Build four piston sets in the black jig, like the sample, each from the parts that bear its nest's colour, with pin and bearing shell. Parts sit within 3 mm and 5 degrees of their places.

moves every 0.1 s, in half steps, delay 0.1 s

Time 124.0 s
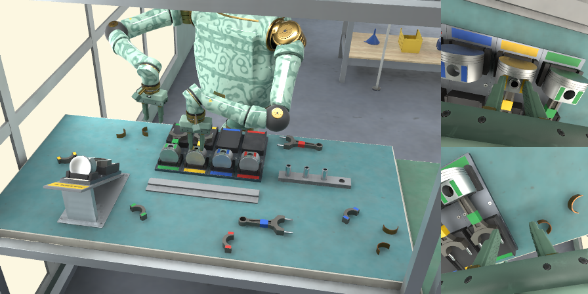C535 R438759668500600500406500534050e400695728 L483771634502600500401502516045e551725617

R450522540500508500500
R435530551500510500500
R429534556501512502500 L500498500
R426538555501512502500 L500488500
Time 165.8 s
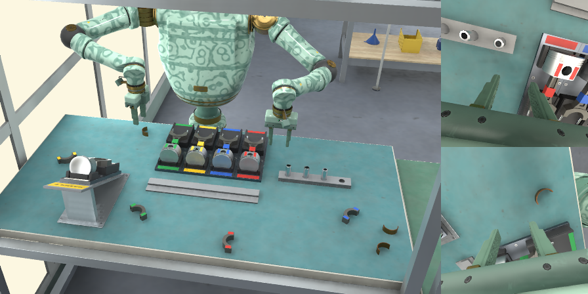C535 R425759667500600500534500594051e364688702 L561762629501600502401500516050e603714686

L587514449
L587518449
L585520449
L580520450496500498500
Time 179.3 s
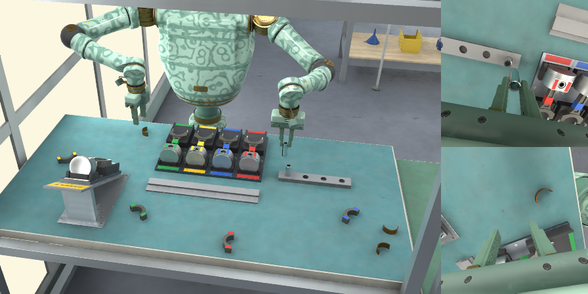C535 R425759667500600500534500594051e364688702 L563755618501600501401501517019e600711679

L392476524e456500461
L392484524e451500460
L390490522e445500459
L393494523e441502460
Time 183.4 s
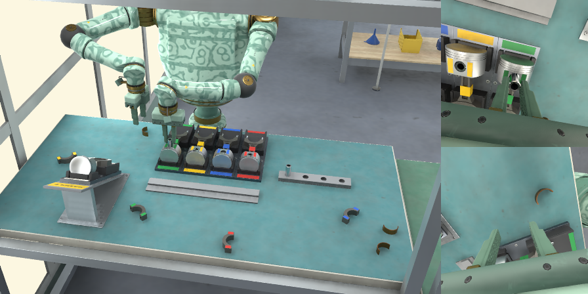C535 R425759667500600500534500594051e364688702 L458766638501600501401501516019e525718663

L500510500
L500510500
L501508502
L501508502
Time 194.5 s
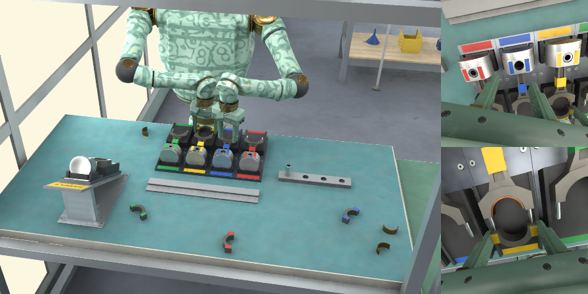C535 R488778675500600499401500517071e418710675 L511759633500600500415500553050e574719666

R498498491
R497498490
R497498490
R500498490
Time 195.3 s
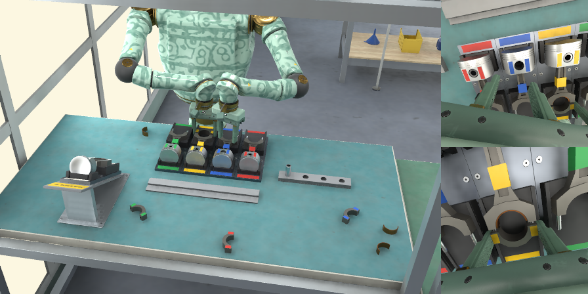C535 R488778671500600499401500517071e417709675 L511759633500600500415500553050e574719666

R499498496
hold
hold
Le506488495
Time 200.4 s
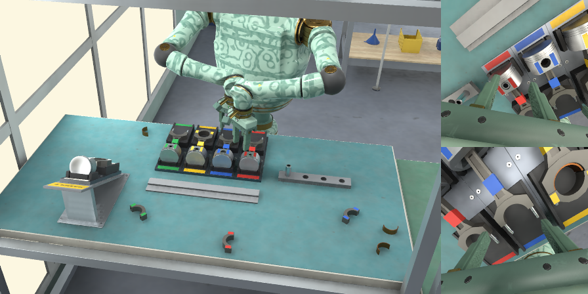C535 R517769665500600500417500556088e452704696 L523759622500600500444500583050e594689617

B494548454
B494545457
B494541460
B494538463
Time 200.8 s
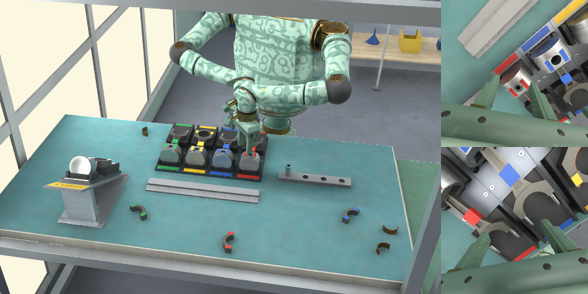C535 R525769660500600500426500567088e466704701 L526759617500600500456500590050e595689603

B495535467
B496531470
B496525475
B497520481
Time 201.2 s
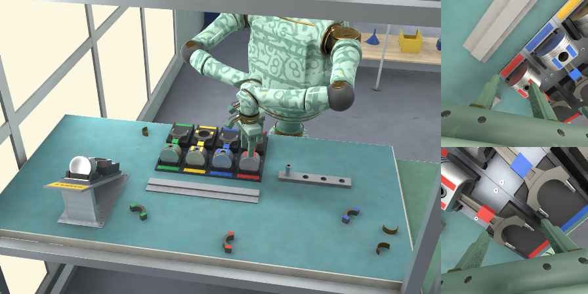C535 R531769657500600500432500573088e476704703 L528759614500600500464500593050e595689592

B498515486
B498510490
hold
hold
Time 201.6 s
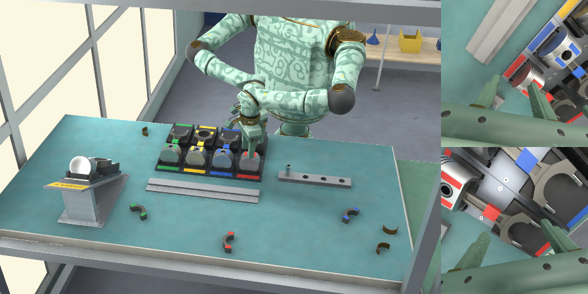C535 R534770655500600500436500576088e481704703 L528759612500600500469500595050e595689587

hold
hold
hold
hold
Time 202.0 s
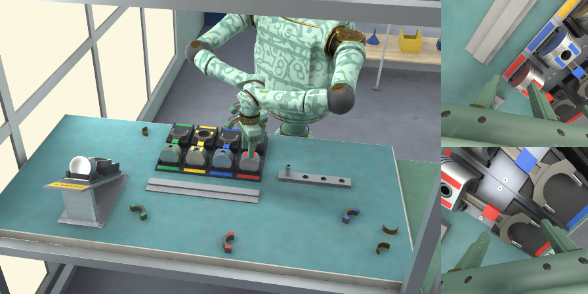C535 R533770655500600500435500576088e481704704 L528759612500600500468500595050e595689587

hold
R491496505500504500500 L512500503
R478492507500512500500 L530502502
R459486512500522500500 L557506501
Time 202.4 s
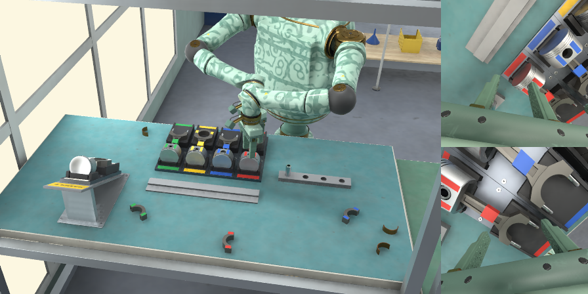C535 R532769656500600500437500578088e481703704 L530759612500600500469500595050e595689587

R441482519500530500500 L581512505
R425478524500538500500 L596522506
R415476528500542500500 L599532506
R411478529503544500500 L585534505499500498500
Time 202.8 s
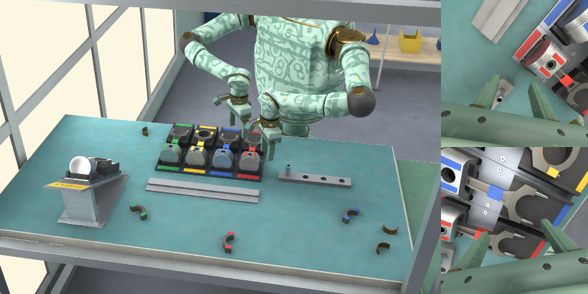C535 R518765660500600499458500591088e473699713 L548763613500600499469500595050e610690584

R410480528503544500500 L568532505
R410484528500544500500 L545526503
R410486528500544500500 L527516502
R410488528501544502500 L512506503
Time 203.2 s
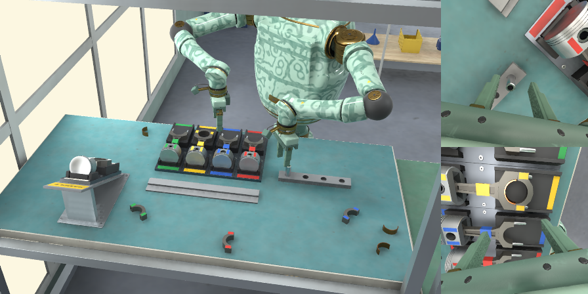C535 R498761667500600500491500600088e464693727 L561769614500600499469501595050e623692585

R413492525501544502500
R426494522500538500500 L502500499
R441496519500530500500
R460498514501520502500
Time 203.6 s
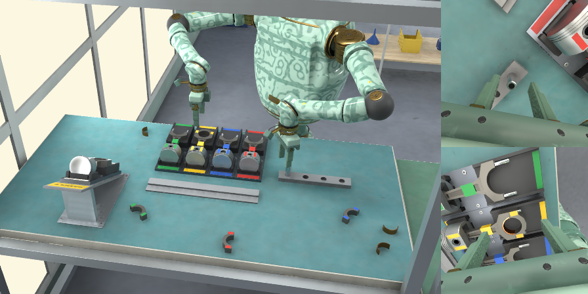C535 R481759672500600500522500598088e461690739 L562770614500600499469501595050e624693585

R476498509501512502500
R490498503
hold
R500500500
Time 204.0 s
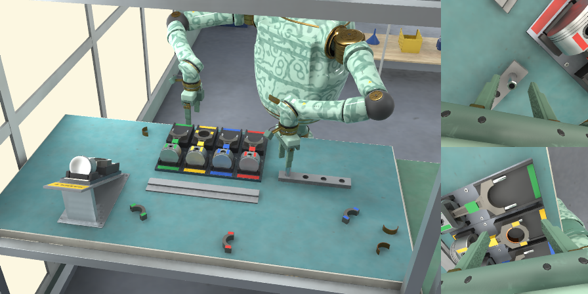C535 R476759673500600500529500596088e460690742 L562770614500600499469501595050e624693585

hold
L501500502500502500492
L504502502
L508506504500500500500
L517514505
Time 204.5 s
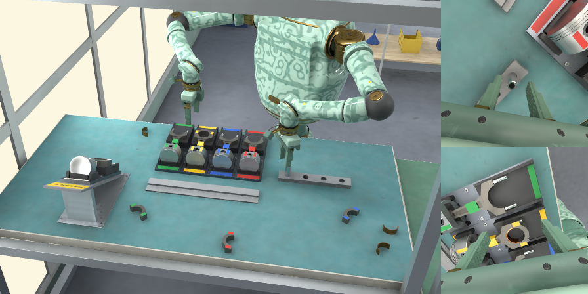C535 R476759673500600500529500596088e460690742 L563770614500600499469501595042e625693585

L521520507
L517524505
L510524503
L504518502
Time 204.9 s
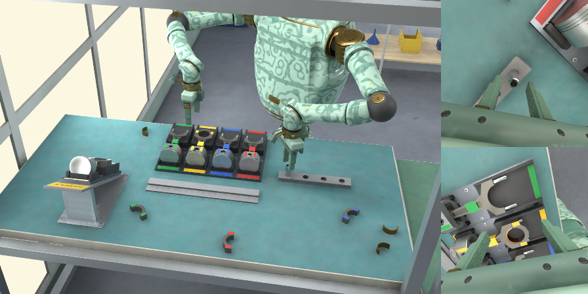C535 R476759673500600500529500596088e460690742 L566774615501600499469501595042e627695586

L500512500
hold
hold
hold
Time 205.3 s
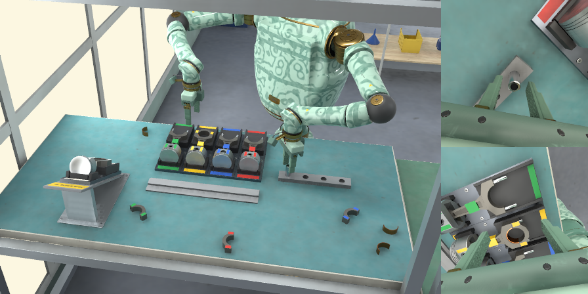C535 R476759673500600500529500596088e460690742 L566778615501600499469501595042e627696586

L501498502500500500460
L501498502500500500460
L500500500500500500467
hold
hold
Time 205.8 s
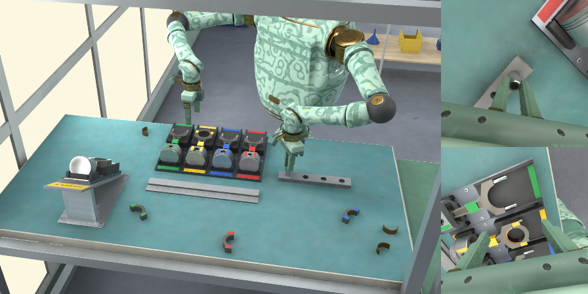C535 R476759673500600500529500596088e460690742 L566777615501600499469501595019e627696586

hold
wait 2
L500490500
L498476501
L494456502500496500500
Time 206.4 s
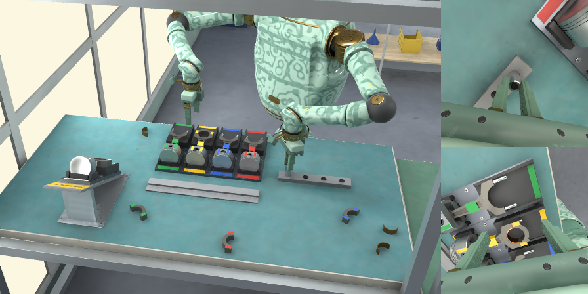C535 R476759673500600500529500596088e460690742 L566776615501600499469501595019e627696586

L485440507500490500500
L465434510500480500500
L446434515500472500500
L437436517502466499500
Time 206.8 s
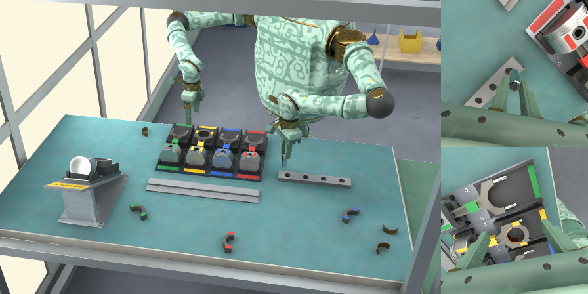C535 R476759673500600500529500596088e460690742 L560763616500600499459501591019e624691585

L432438517502464499500
L428450518500462500500
L424466519500460500500
L418484521500456500500
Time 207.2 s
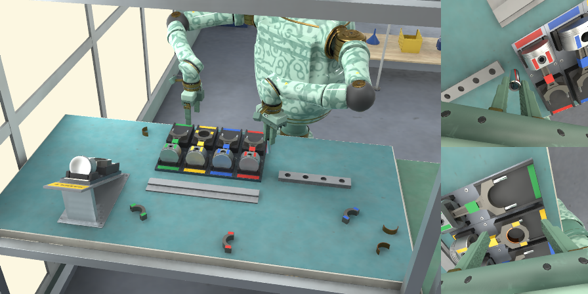C535 R476759673500600500529500596088e460690742 L547752620501600499438501578019e608684584

L413494522498454501500
L413500522498454501500
L415504521500454503500
L416506520500456503500
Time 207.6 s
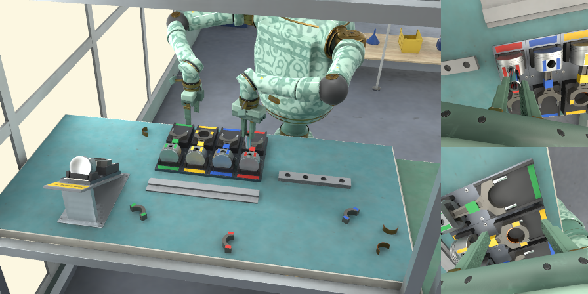C535 R476759673500600500529500596088e460690742 L526750625501600499413502549019e589681588

L420508522500458503500
L432514517498464501500
L449518512498472501500
L471518508500484503500
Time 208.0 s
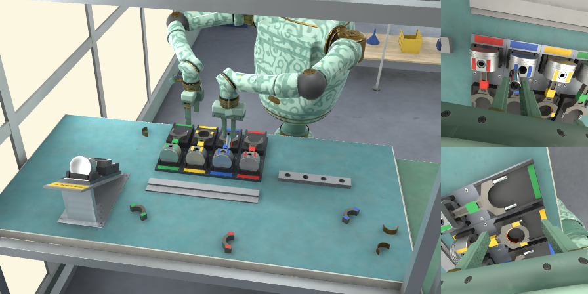C535 R476759673500600500529500596088e460690742 L510753629501600499402502521019e573681596

L487518503500494503500
hold
hold
hold
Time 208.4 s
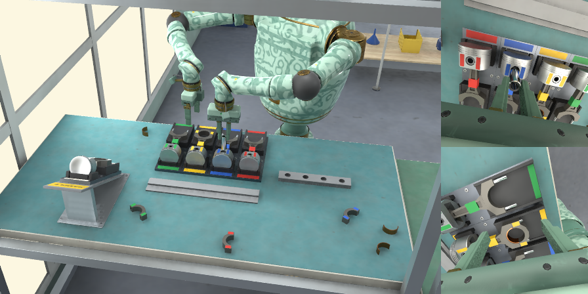C535 R476759673500600500529500596088e460690742 L507756630500600499401500516019e570683599

L501500502
hold
L503500500
L503500500
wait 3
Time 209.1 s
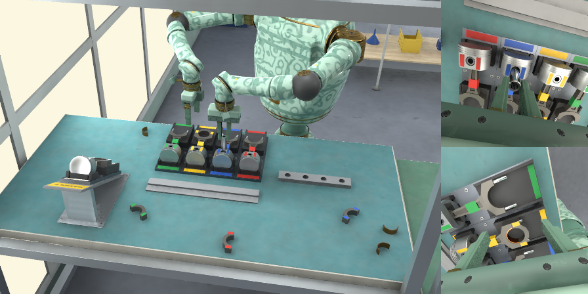C535 R476759673500600500529500596088e460690742 L507756630500600499401500517019e570684598

L500502500
L498504501
L498506501500498500500
L499508498
L499508498
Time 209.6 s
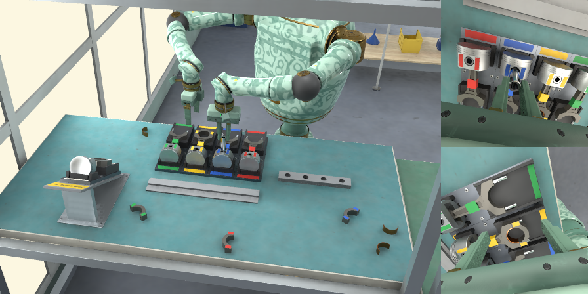C535 R476759673500600500529500596088e460690742 L507757630500600499401501516019e569684599

L500508500
L501510502
L501510502
L500510500501500502500
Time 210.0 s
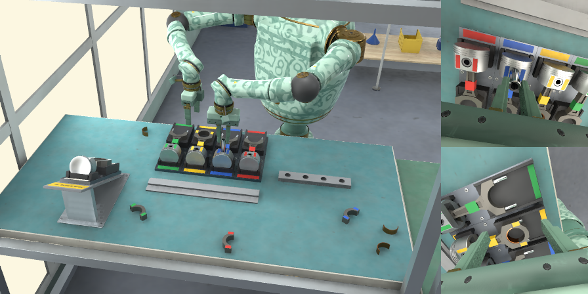C535 R476759673500600500529500596088e460690742 L507759630500600499401501516019e569686599

L500510500
L502508499
L503508500
L501510502
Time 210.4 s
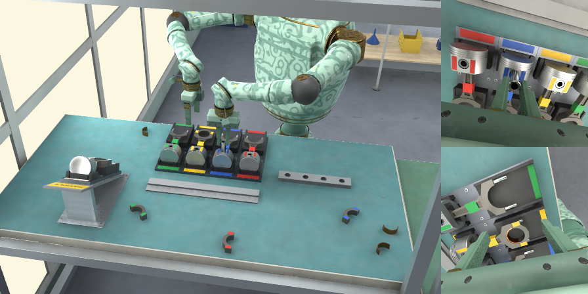C535 R476759673500600500529500596088e460690742 L507762630500600499401500516019e570687599

L500510500
L500508500
L501508502
L501510502
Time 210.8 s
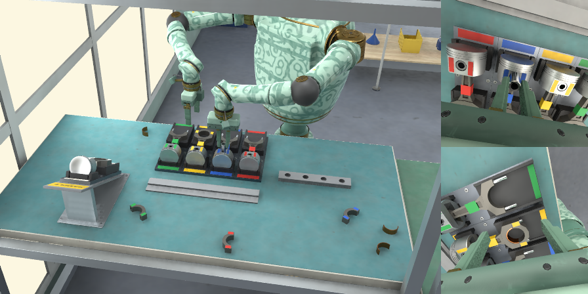C535 R476759673500600500529500596088e460690742 L507764630500600499401500516019e569689599

L500510500
L500508500
L501508502
L501510502
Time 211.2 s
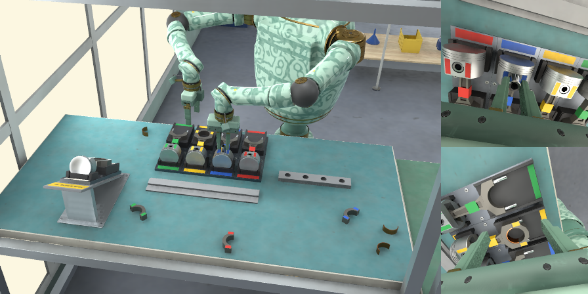C535 R476759673500600500529500596088e460690742 L507767630500600499401500516019e569690600

L501510502
L500508500
L500508500
L500506500
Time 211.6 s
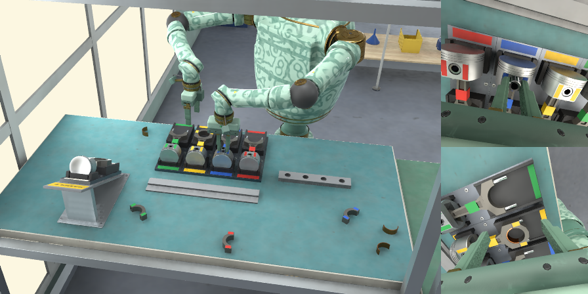C535 R476759673500600500529500596088e460690742 L507769630500600499401500516019e569692600

L501504502
L501502502
hold
hold
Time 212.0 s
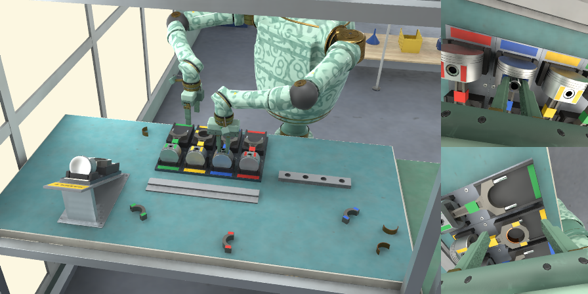C535 R476759673500600500529500596088e460690742 L507770630500600499401500516019e569693600

R491500502500504500462 L500500500500500500531
R481502505500512500500
R464506506500522500500
R445512508500530500500
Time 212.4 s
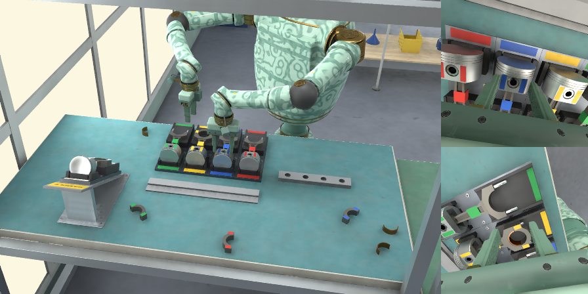C535 R474759674500600500533500594050e460690743 L506770630500600499401500516050e569693600

R432516510500538500500
R421518513500546500500 L501498502
R419520513498548501500 L501492502
R419524513500546503500 L500484500
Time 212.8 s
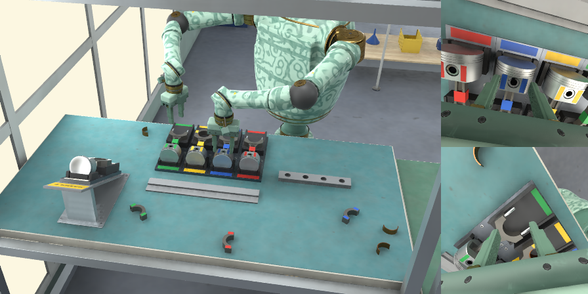C535 R457763676500600500562500579050e460691746 L507770630500600499401500516050e569693600

R419526513501546502500 L502474499
R420528512500546500500 L502468499
R422530511498544501500 L501472502502500499500
R427530511500540503500 L501482502
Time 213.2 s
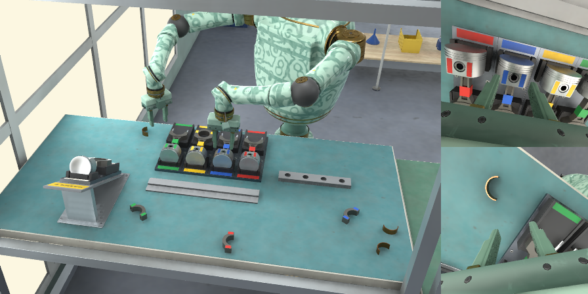C535 R439769679501600500585499553050e460693745 L507765630500600499401500516050e569690599

R439528510500534503500 L500490500
R452522507500528503500
R467514503500520503500
R481508502500510503500
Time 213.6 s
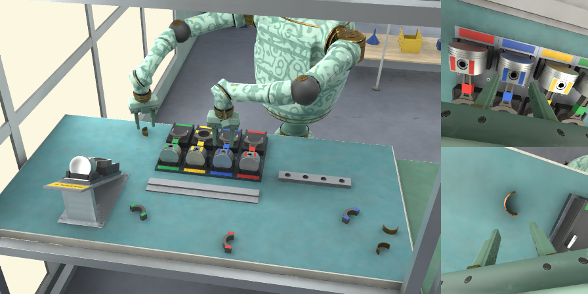C535 R427775681500600501595500530050e462697741 L507763630500600500401500516050e569688599

R493502501498504501500
hold
R500498500
hold
R500500500500500500472
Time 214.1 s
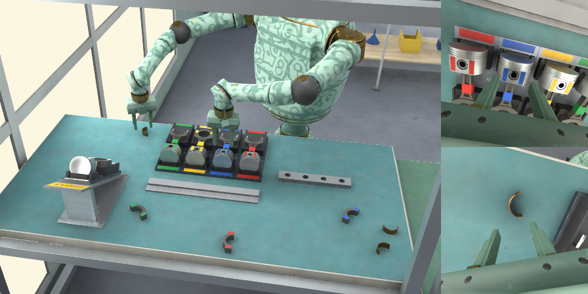C535 R425776681500600500596501527050e462698739 L507763630500600500401500516050e569688599

R498502504500502500500
R497506510500504500500
R495512519501506502500
R494518528501508502500
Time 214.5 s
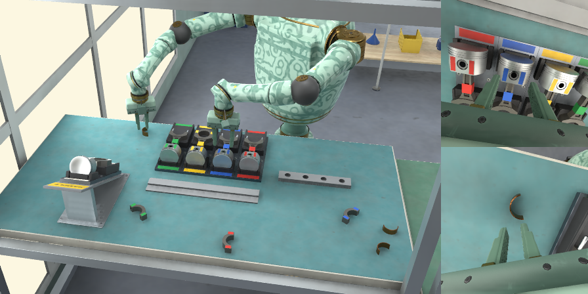C535 R424777683499600500597501525022e462698740 L507763630500600500401500516050e569688599

R492522532500508500500
R491524527499508498500
R494526518500506500500
R499526508
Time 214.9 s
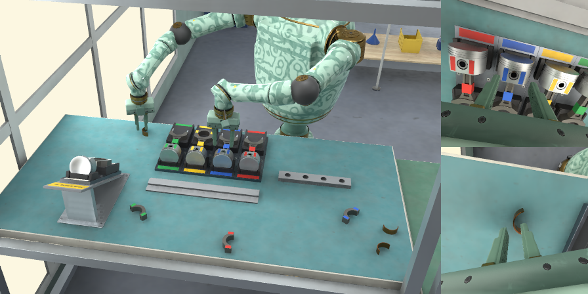C535 R422782689500600500598500519022e462701743 L507763630500600500401500516050e569688599

R501518502
R501512502
R503506500
hold
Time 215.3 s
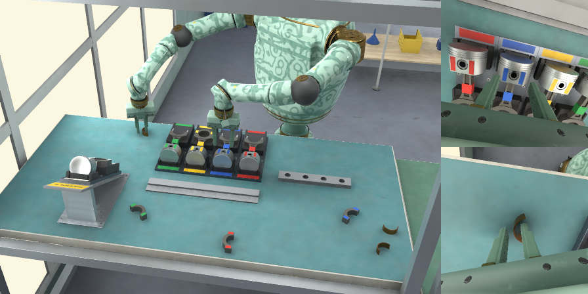C535 R422786689499600501598501519022e463703742 L507763630500600500401500516050e569688599

hold
hold
R500498500500500500478
hold
hold
